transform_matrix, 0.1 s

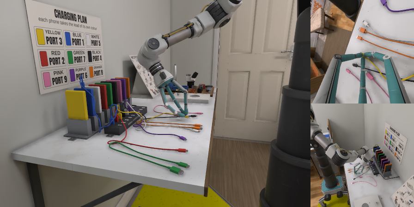R 346 -245 34, -58 9 -81, 80 -12 -59, 5, tips 0 -4 198, 8 8 200, -10 8 200. Base. Camera 214 562 286, 30 -92 -25, -95 -30 -2
matrix: 0.151 0.800 -0.581 0.346 0.989 -0.121 0.091 -0.245 0.002 -0.588 -0.809 0.034; gripper: 0.005; thumb: 0.000 -0.004 0.198; index: 0.008 0.008 0.200; middle: -0.010 0.008 0.200
base: 0.000 0.000 0.000

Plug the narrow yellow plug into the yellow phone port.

matrix: 0.142 0.856 -0.498 0.357 0.990 -0.120 0.077 -0.255 0.006 -0.503 -0.864 0.042; gripper: 0.000; thumb: 0.000 -0.003 0.199; index: 0.002 0.007 0.198; middle: -0.003 0.007 0.198
